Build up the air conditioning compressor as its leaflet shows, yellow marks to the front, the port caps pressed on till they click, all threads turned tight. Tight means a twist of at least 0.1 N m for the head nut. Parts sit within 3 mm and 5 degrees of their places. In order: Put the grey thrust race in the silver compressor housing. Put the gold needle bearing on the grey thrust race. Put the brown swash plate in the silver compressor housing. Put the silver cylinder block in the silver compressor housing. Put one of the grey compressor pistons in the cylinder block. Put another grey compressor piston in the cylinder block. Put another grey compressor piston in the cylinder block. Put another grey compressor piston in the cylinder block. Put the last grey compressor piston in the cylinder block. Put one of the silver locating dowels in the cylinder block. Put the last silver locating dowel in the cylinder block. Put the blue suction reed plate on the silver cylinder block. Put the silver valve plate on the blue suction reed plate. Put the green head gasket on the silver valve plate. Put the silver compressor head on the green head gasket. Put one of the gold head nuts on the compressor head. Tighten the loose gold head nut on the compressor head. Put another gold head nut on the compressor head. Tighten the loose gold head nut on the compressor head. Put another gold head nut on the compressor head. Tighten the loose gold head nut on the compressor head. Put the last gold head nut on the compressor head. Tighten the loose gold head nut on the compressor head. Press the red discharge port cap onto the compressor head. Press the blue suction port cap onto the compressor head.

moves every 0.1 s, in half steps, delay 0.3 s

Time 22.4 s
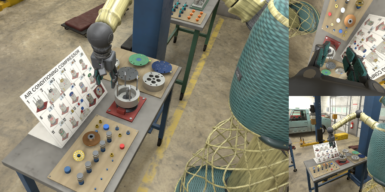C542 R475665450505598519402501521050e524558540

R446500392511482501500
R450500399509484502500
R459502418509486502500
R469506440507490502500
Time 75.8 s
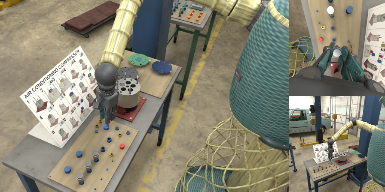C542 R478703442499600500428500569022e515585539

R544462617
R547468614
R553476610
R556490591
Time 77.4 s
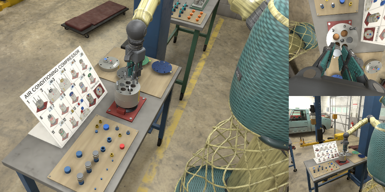C542 R503689496500600500428500569022e552576590

R499536498
R499542498
R501542498
R502530499
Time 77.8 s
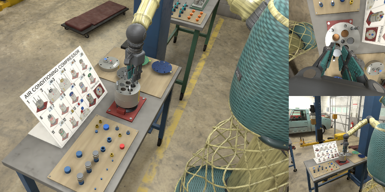C542 R503694496500600500428500569022e550579590

R502520499
hold
hold
hold
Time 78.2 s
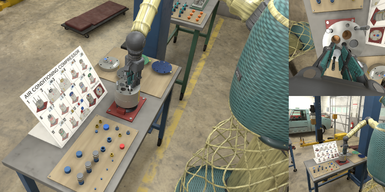C542 R503703496500600500428500569022e547583588

hold
R500500500500500500510
R500500500500500500507
hold
hold
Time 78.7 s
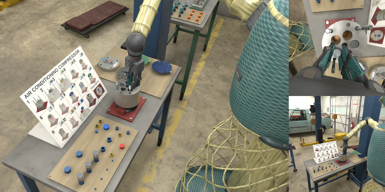C542 R503704496500600500428500569022e547583588

hold
hold
R502482499
R501462498
R497434488
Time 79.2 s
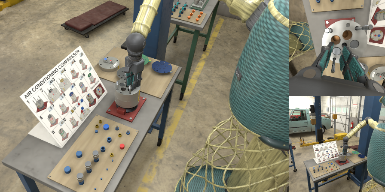C542 R503704496500600500428500569029e547583588

R494418477
R484428457e490468478
R476458434
R463496409499498498500
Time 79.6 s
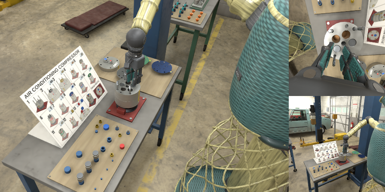C542 R503696495500600500428500569029e549579589

R456526390
R456544383500498500500
R459552387
R461554386499498502500e426540394
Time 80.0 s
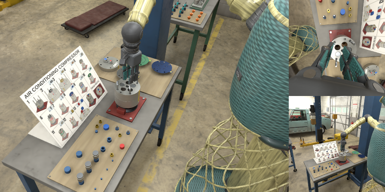C542 R496687478501600500427500568029e536574573

R459556389e434546396
R457558389e440552394
R457556387499498502500e448550392
R457554387
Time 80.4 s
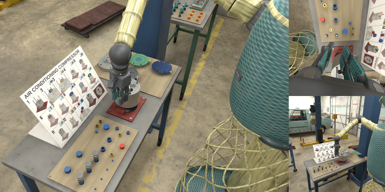C542 R488697457501600500426500568029e523579554

R459550389499498502500
R465542402
R470534421
R477522446
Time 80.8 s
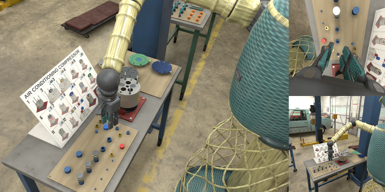C542 R478711429501600500426500567029e509593524

R487512466499498502500
R494504485
hold
hold
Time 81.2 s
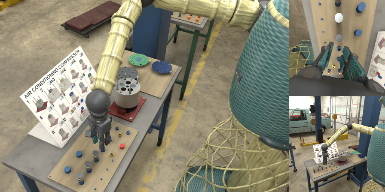C542 R472717414501600500425500567029e506599512

hold
R494508493
R488516487
R483524482
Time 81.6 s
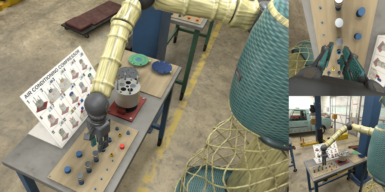C542 R471717412500600500425500566029e506600510

R480530479
R488528485
R497520495
R500508500
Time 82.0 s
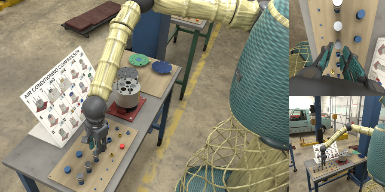C542 R469721410500600500425500566029e505603507

hold
R500500500
hold
R500500500500500500471
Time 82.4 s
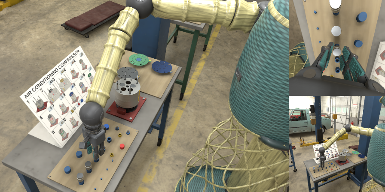C542 R467725408500600500425500566029e505607504

hold
hold
hold
hold
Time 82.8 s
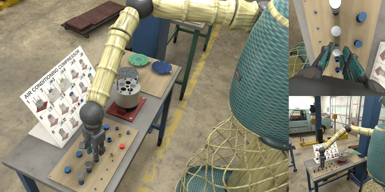C542 R467725408500600500425500566024e505607504

hold
R500486500
R501468502
R502448516
R504436536500496500500
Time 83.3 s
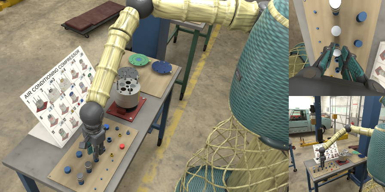C542 R467725408500600500425500566022e505607504

R504432567499488498500
R506432592501482498500
R510438607502476499500
R513446610502472499500
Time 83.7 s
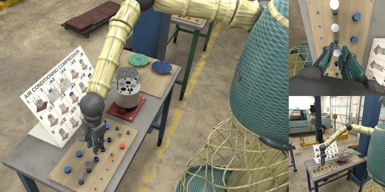C542 R468713414499600500423500564022e507597515

R518452613501472498500
R523458614501472498500
R528462612501472498500
R535464613502472499500
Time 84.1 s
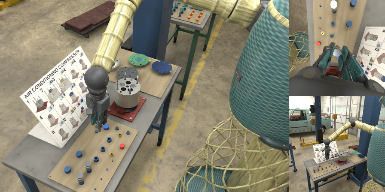C542 R470700437499600500412499548022e514587538

R542470611502472499500e560486606
R552474608501472498500
R563480601501472498500
R572486590502474499500
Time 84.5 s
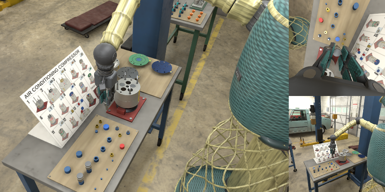C542 R476693458499600500405499531022e523582556

R573492569502476499500
R567498548501480498500
R547502527501488498500
R530504513501492498500
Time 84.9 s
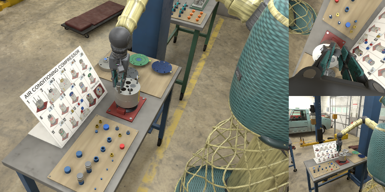C542 R489688480499600500401499511022e538580578

R514504505
hold
hold
R500508500
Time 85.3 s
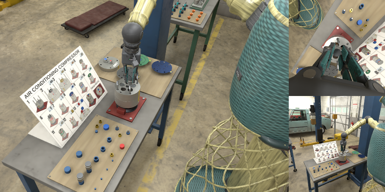C542 R500688488500600500400500500022e546579586

R500516500500502500500
R499518498
R499520498
R499528498
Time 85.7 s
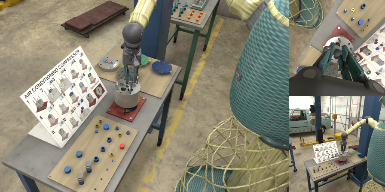C542 R500689488500600500400500500022e545580586

R502536499e491524498
R502542499
R500544500
R500532500
